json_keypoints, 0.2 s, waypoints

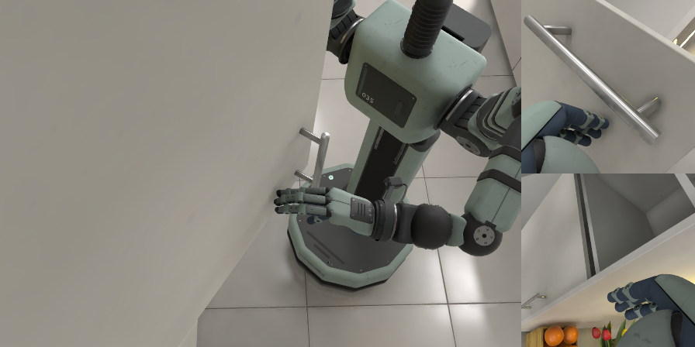R 391 -258 1607, 0 0 -100, 100 0 0, 81, tips 13 -10 103, 18 89 104, 3 90 105, -11 90 102. L 549 96 1438, 52 -67 -53, -33 42 -85, 81, tips 13 10 103, 18 -89 104, 3 -90 105, -11 -90 102. Camera 808 273 2171, -32 -32 -89, -69 72 -1
{"right": {"points": [391.5, -257.8, 1726.7, 341.1, -257.9, 1606.7, 441.7, -258.0, 1606.7], "thumb": [12.5, -10.3, 103.3], "index": [17.8, 89.0, 104.3], "middle": [3.3, 89.6, 105.3], "ring": [-10.6, 89.9, 102.2]}, "left": {"points": [486.8, 176.9, 1501.2, 532.4, 117.3, 1394.9, 565.1, 75.2, 1480.2], "thumb": [12.6, 10.3, 103.3], "index": [17.7, -89.0, 104.3], "middle": [3.3, -89.5, 105.3], "ring": [-10.6, -90.1, 102.1]}}

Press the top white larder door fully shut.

{"right": {"points": [391.3, -257.8, 1726.7, 341.1, -257.9, 1606.7, 441.7, -258.0, 1606.7]}, "left": {"points": [487.9, 169.5, 1501.4, 533.6, 109.9, 1395.2, 566.3, 67.8, 1480.5]}}
